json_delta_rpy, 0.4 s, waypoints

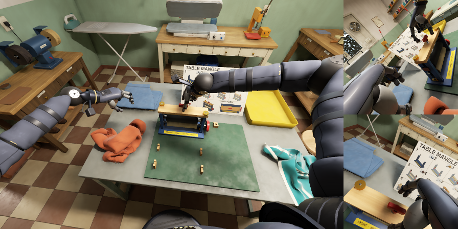R 599 -165 224, 0 25 -97, 95 -30 -8, 70, tips 15 4 124, 23 89 126, 6 89 125, -10 40 65, -22 39 59. L 635 124 227, 18 -32 -93, -42 83 -37, 49, tips 15 -15 125, 24 -79 126, 6 -79 125, -10 -40 66, -21 -39 59. Base. Camera 127 -15 708, 64 -12 -76, -18 -98 0

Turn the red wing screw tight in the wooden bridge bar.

{"right": {"position": {"x": 5.3, "y": 1.2, "z": -1.0}, "rotation": {"roll": -12.0, "pitch": -0.1, "yaw": 0.3}, "thumb": {"thumb_x": 0.1, "thumb_y": 0.1, "thumb_z": 0.0}, "index": {"index_x": 0.0, "index_y": 0.2, "index_z": 0.0}, "middle": {"middle_x": 0.0, "middle_y": 0.2, "middle_z": 0.0}, "ring": {"ring_x": 0.0, "ring_y": 0.1, "ring_z": 0.3}, "little": {"little_x": 0.8, "little_y": -0.2, "little_z": -0.8}}, "left": {"position": {"x": 0.2, "y": 0.4, "z": -0.2}, "thumb": {"thumb_x": -0.2, "thumb_y": 0.2, "thumb_z": 0.0}, "index": {"index_x": 0.0, "index_y": -0.2, "index_z": 0.0}, "middle": {"middle_x": 0.0, "middle_y": -0.1, "middle_z": 0.0}, "ring": {"ring_x": -0.1, "ring_y": 0.0, "ring_z": -0.7}, "little": {"little_x": -0.6, "little_y": 0.1, "little_z": -0.5}}}
